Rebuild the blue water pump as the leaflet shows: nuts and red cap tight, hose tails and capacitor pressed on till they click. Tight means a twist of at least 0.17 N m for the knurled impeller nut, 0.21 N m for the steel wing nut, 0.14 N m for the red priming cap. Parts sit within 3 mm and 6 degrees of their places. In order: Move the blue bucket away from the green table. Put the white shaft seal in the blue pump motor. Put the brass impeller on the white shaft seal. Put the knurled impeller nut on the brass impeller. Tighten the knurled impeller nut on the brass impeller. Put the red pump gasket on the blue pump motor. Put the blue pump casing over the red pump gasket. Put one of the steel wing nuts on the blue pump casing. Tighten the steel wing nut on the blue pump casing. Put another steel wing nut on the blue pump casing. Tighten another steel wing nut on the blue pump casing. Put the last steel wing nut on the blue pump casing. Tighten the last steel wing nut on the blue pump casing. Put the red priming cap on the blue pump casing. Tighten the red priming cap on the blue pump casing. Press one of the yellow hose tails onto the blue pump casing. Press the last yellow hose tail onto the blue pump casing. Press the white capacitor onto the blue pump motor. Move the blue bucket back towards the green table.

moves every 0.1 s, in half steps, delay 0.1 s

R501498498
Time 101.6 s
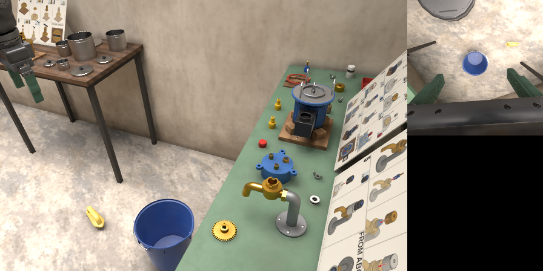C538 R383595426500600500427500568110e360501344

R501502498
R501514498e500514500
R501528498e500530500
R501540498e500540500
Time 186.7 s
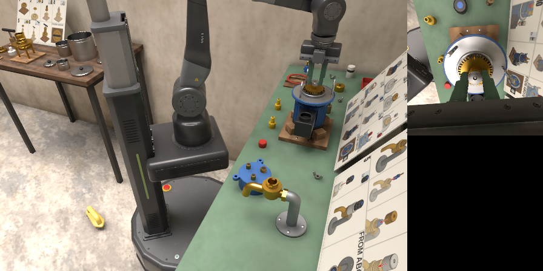C538 R583625475500600500581500441023e498532489

R497500497500620500500
R497500497500612500500
R497500497500570500500
hold
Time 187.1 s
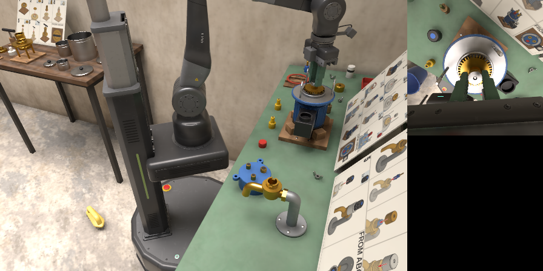C538 R583625475500600500520500402023e498532489

R496500499500504500500
hold
hold
R498498499500500500500
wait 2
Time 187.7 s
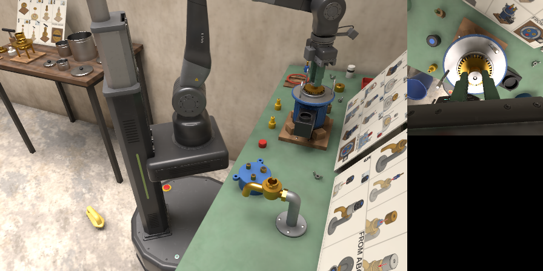C538 R583625475500600500517500401023e498532489

hold
R498498499500500500500
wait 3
R498500499500500500514
R498500499500494500512
R496500499500484500500
R496500499500446500500
R497500497500408500500
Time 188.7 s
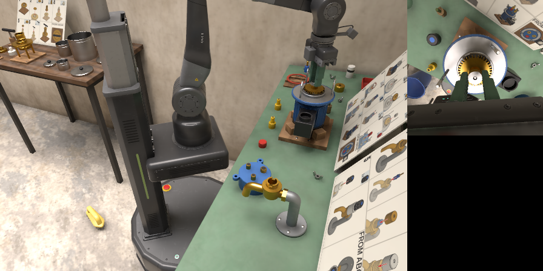C538 R583625475500600500527500404034e498532489

R500498500500392500500
R499498502500388500500
R499500502500386500500
R498500499500388500500
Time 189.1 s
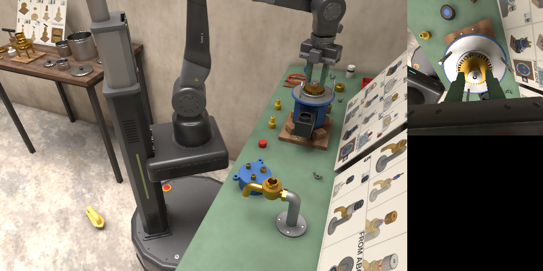C538 R583625475500600500589500453035e498532489

R498500499500388500500
R498500499500388500500
R499500502500388500500
R499498502500388500500
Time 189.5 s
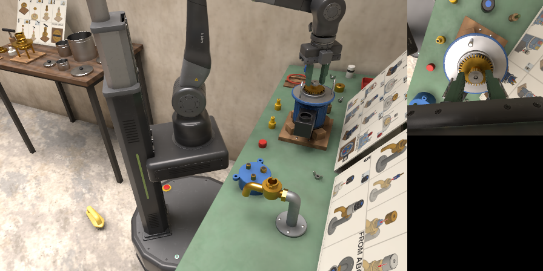C538 R583626474500600500594500535035e498532489

R499498502500386500500
R498500499500386500500
R498500499500388500500
R500500500500388500500
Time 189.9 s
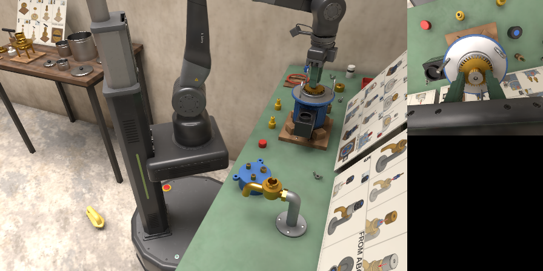C538 R583626475500600500536500593035e498532489

R499498502500388500500
R497498501500388500500
R498498499500388500500
R500500500500388500500
